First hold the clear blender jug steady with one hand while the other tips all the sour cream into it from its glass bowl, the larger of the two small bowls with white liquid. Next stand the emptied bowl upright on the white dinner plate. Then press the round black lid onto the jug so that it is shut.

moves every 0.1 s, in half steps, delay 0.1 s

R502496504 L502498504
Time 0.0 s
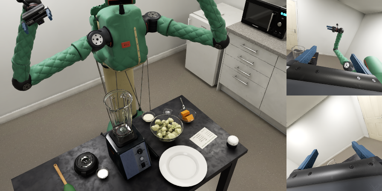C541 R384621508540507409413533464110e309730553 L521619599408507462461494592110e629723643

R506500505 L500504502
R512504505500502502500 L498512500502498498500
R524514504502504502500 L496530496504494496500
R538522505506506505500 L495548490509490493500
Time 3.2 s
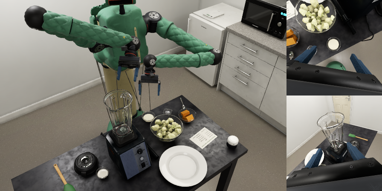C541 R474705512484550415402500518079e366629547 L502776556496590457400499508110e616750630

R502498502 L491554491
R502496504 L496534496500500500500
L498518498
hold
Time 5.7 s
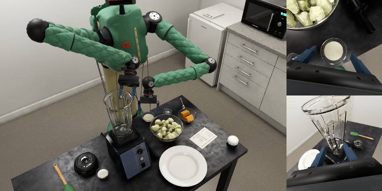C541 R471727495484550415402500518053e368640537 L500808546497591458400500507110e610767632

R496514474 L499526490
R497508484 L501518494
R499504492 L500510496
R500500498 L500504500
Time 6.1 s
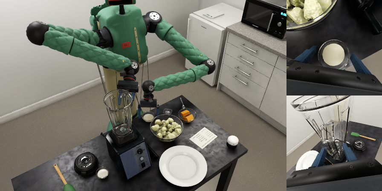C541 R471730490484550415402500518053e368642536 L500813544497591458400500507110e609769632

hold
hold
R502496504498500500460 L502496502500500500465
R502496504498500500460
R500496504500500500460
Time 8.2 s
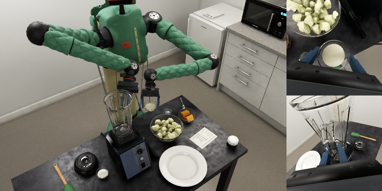C541 R471731490484550415402500518023e368642536 L506786548498591458400500505090e615755632

L544398520500494500500e529442515
L545396516500492500500e527444514
L545400508500492500500e519444510
L542398498500492500500
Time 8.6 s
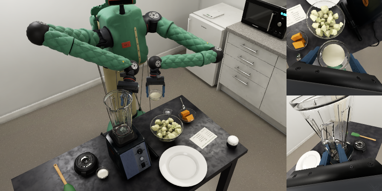C541 R471731490484550415402500518023e368642536 L515765550500591458400500500090e621742635

L539400487500492500500
L534398477500492500500
L527400466500492498500
R500496504 L522400456500490498500
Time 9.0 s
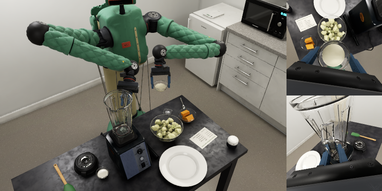C541 R471731490484550415402500518023e368642536 L522747547502591458400500495090e623733634

L514402449500490500500
L511404445500492500500
L505408442498492500500
R502496504 L499410438498492500500
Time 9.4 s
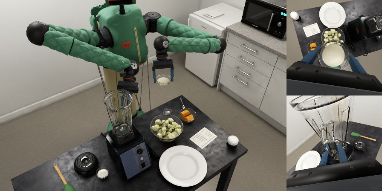C541 R471731490484550415402500518023e368642536 L525725533505591459401500488090e617717625

L492414435498492500500
L486414433498492500500e454422454
L478420432498490500500e453406460
Re507512489 L472420431498490500500e444416455
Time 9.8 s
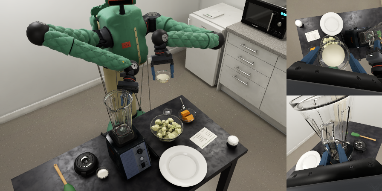C541 R471731490484550415402500518023e368642536 L522708518508591459402500482090e608701616

L464426431498492500500
L456432430498492500500
L446438431498492500500
L437446436498492500500
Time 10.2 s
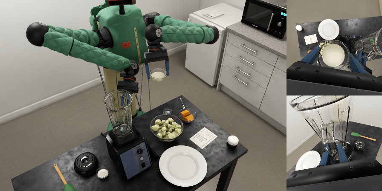C541 R471731490484550415402500518023e368643536 L513694503510591460403500476090e594688605

L425456441498492500500
L416464445498492500500
L410474452498492500500
L405482458498490500500
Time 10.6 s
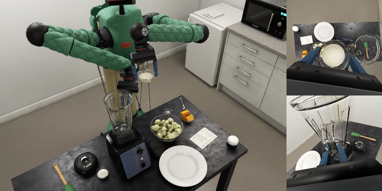C541 R471731490484550415402500518023e368643536 L496687490513591460405500470090e574680594

L401490463498492500500
L400498469498494500500
L400506473500494500500e396474469
L401510479e400474475
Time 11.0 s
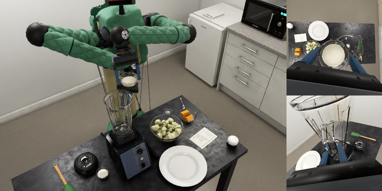C541 R471731490484550415402500518023e368643536 L475687482515591461406501465090e554675587

L419508487498498500500
L437512490
L458508494
L474506500
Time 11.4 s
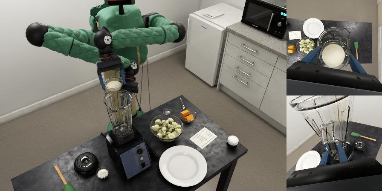C541 R470731490484550415402500518023e369643536 L461690479516591461407501464090e542673584

L488502503
hold
hold
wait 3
L501496506
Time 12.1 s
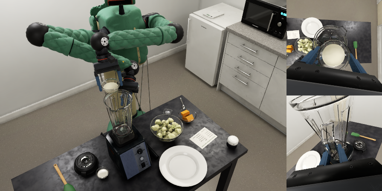C541 R471731490484550415402500518023e369643536 L459690478516591461407500464090e540673584

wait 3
L501494506502498502500
L499494506505496506500
L497494506511494513500e476502494
L495494506515492517500e472494496
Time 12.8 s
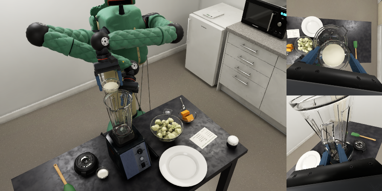C541 R471731490484550415402500518023e369643536 L459690479514592464408499462090e540673584

L495492506520488522500
L495492506522486524500e465504491
L496492504524486526500e464500493
L496490504522488526500e465508491
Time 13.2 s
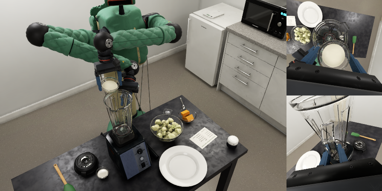C541 R471730490484550415402500518023e369642536 L458690479501598479412490453090e537671584

L496492502522488526500e463524487
L498492500520486528500e469522487
L498494500522486528500e469514491
L498494502520486528500
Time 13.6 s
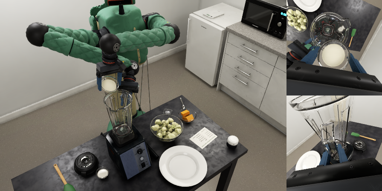C541 R471731490484550415402500518023e369642536 L457689478482598493420482443090e535673582

L498492500518486528500
L500494500518488528500
L500494500516488527500
L502494500516488527500
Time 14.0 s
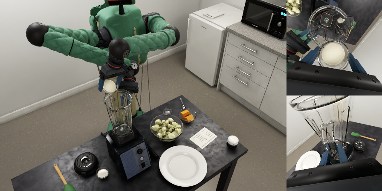C541 R471731490484550415402500518023e369642536 L456688477463593504430475433090e535679581

L504492500514488527500
L502494498512488525500
L502494500512490525500
L504492500512490527500
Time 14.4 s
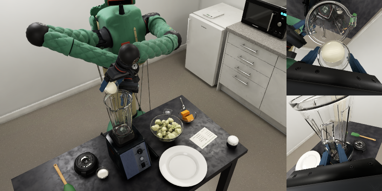C541 R471731490484550415402500519023e369642536 L457688476446584508442470424090e538685580

L506490501512492527500
L506490501512492527500
L506488501512492529500
L506488501512494529500
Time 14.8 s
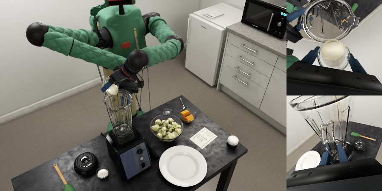C541 R471731490484550415402500518023e369642536 L457686475430571511453467418090e543693579

L508488501510496529500
L508488501510496529500
L510488501510496529500
L510490501512496529500
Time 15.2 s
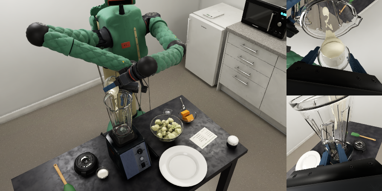C541 R471731490484550415402500519023e368642536 L459685474417554513463464414090e546702579

L510490501512496529500
L512490501510496529500
L512490501508496529500
L514490501509496531500
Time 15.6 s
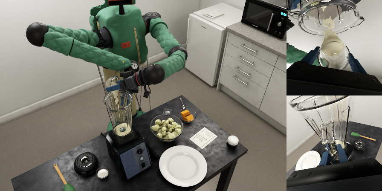C541 R471731490484550415402500518023e368642536 L461683473407535514473464411090e549712579

L514490501509496531500
L516492499510496529500
L514490501508496529500
L514490501508496529500
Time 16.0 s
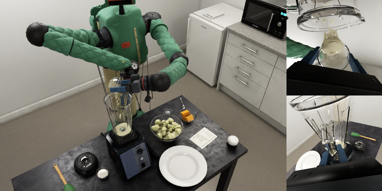C541 R471731490484550415402500518023e368642536 L464682472402516513482466408090e550720579

L516492501507496531500
L518492502507496531500
L516492501507496531500
L516492501508496529500
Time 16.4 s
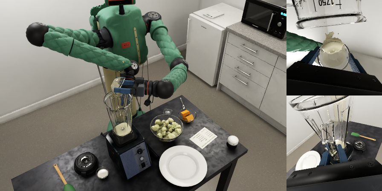C541 R471731490484550415402500518023e368643536 L467681471401491510494468405090e550735581

L514494501506496525500
L512494501504496520500
L508494505503498514500
L504496504501500508500
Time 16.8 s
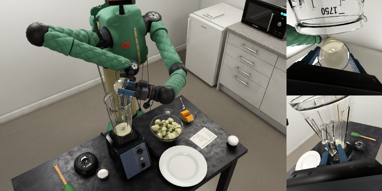C541 R471731490484550415402500518023e368643536 L470681470404474506501472404090e549744582

L502496504502500504500
hold
hold
hold
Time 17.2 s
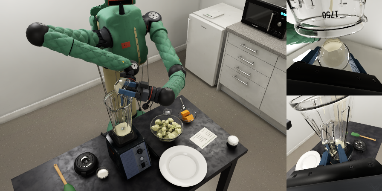C541 R471731490484550415402500518023e368643536 L470681470404472506502473404090e549745582

hold
hold
hold
hold
